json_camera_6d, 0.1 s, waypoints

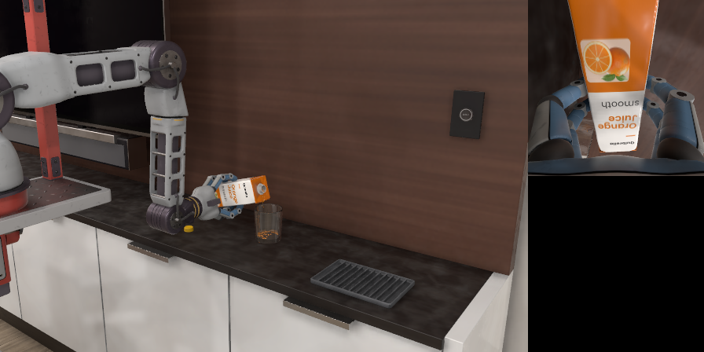R -94 50 1530, 61 -21 77, -22 -97 -9, 61, tips 19 -38 146, 18 39 146, -18 38 146, -18 -38 146. Base. Camera 572, 0 -96 -27
{"arm": {"position": [-0.094, 0.050, 1.530], "rotation": [-0.764, 0.115, 0.636, -0.222, -0.971, -0.092], "gripper": 0.061, "thumb": [0.019, -0.038, 0.146], "index": [0.018, 0.039, 0.146], "middle": [-0.018, 0.038, 0.146], "ring": [-0.018, -0.038, 0.146]}, "base": [0.000, 0.000, 0.000]}

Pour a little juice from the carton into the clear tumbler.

{"arm": {"position": [-0.094, 0.046, 1.529], "rotation": [-0.768, 0.091, 0.634, -0.205, -0.973, -0.109], "gripper": 0.046, "thumb": [0.019, -0.014, 0.141], "index": [0.018, 0.008, 0.139], "middle": [-0.018, 0.007, 0.138], "ring": [-0.018, -0.004, 0.137]}, "base": [0.000, 0.000, 0.000]}
